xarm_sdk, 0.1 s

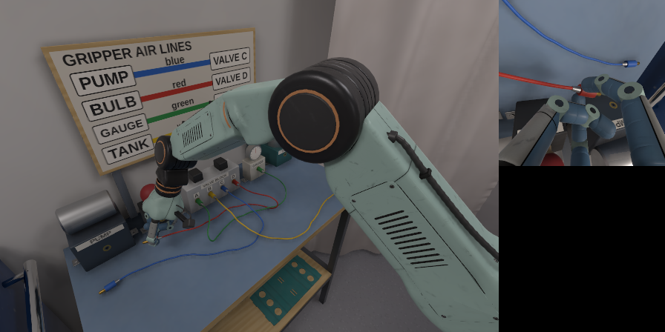R 593 92 73, 19 33 -92, 47 79 39, 18, tips 0 28 100, 12 1 142, -12 2 142. Base. Camera 142 269 564, 51 -66 -55, -80 -60 -3
arm.set_servo_cartesian([592.9, 91.8, 72.5, 157.3, -0.3, 149.3])
arm.set_gripper_position(109)
arm.move_thumb(0.0, 27.6, 100.3)
arm.move_index(11.9, 1.3, 142.3)
arm.move_middle(-11.7, 1.5, 141.8)
base.move(0.0, 0.0, 0.0)

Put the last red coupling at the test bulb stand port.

arm.set_servo_cartesian([592.3, 87.5, 80.5, 157.3, -0.3, 140.3])
arm.set_gripper_position(21)
arm.move_thumb(0.0, 27.5, 100.4)
arm.move_index(-5.9, -0.9, 132.4)
arm.move_middle(6.6, -0.3, 131.3)
